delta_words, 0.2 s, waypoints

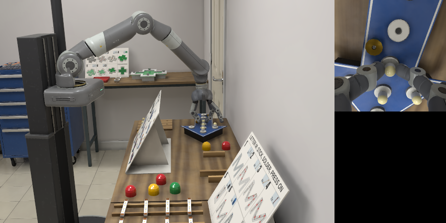R 175 627 1987, 5 100 0, 100 -5 7, 14, tips 0 -20 176, 30 98 175, 0 18 177, -30 94 176. Base. Camera 700, -1 28 96, 100 3 0

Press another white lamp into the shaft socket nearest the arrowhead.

R up 1 away 1 tipaway 0 open 5t500497500i500500500m500503500r500500500 B500500500
